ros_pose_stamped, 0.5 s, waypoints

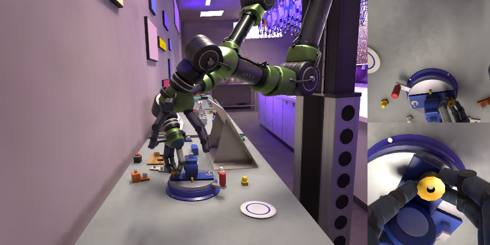R 565 78 76, 0 0 -100, 33 -95 0, 21, tips 0 -20 145, 12 19 146, -12 19 147. L 601 320 233, 0 0 -100, 86 -50 0, 126, tips 0 75 145, 12 -74 147, -12 -74 147. Base. Camera 743 989 415, -23 -96 -18, -97 24 -4
right_pose: {position: {x: 0.5652, y: 0.0784, z: 0.0756}, orientation: {x: 0.986, y: 0.165, z: 0.000, w: 0.001}}
right_gripper: {position: 0.0214}
right_thumb: {thumb_x: 0.0000, thumb_y: -0.0195, thumb_z: 0.1453}
right_index: {index_x: 0.0115, index_y: 0.0189, index_z: 0.1465}
right_middle: {middle_x: -0.0115, middle_y: 0.0191, middle_z: 0.1469}
left_pose: {position: {x: 0.6005, y: 0.3204, z: 0.2329}, orientation: {x: -0.867, y: -0.498, z: 0.001, w: 0.000}}
left_gripper: {position: 0.1261}
left_thumb: {thumb_x: 0.0000, thumb_y: 0.0752, thumb_z: 0.1454}
left_index: {index_x: 0.0115, index_y: -0.0741, index_z: 0.1465}
left_middle: {middle_x: -0.0115, middle_y: -0.0741, middle_z: 0.1465}
base: {forward: 0.0000, left: 0.0000, turn_left: 0.000}

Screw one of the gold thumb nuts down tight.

right_pose: {position: {x: 0.5648, y: 0.0783, z: 0.0752}, orientation: {x: 1.000, y: 0.026, z: 0.000, w: 0.000}}
right_gripper: {position: 0.0064}
right_thumb: {thumb_x: 0.0000, thumb_y: -0.0106, thumb_z: 0.1423}
right_index: {index_x: 0.0115, index_y: 0.0119, index_z: 0.1448}
right_middle: {middle_x: -0.0115, middle_y: 0.0098, middle_z: 0.1440}
left_pose: {position: {x: 0.6004, y: 0.3203, z: 0.2330}, orientation: {x: -0.867, y: -0.498, z: 0.001, w: 0.001}}
base: {forward: 0.0001, left: 0.0000, turn_left: 0.000}
